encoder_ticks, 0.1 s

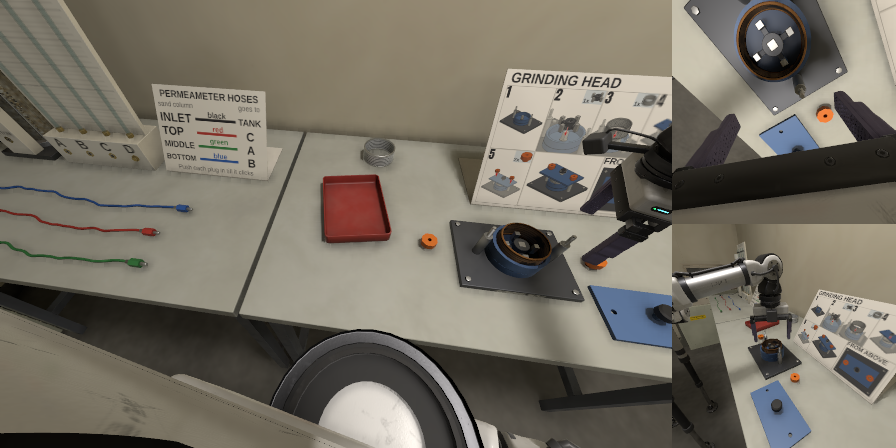R joints 91 105 -76 99 106 -101 -67, 618 -315 143, 0 -1 -100, 98 -21 0, 110. Torso joints 505. Base. Camera 242 22 490, 59 18 -78, 29 -96 0
3085,3238,1187,3169,3260,894,1286,110,505,0,0,2048

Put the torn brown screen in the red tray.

3051,3236,1196,3212,3273,897,1226,110,505,0,0,2048
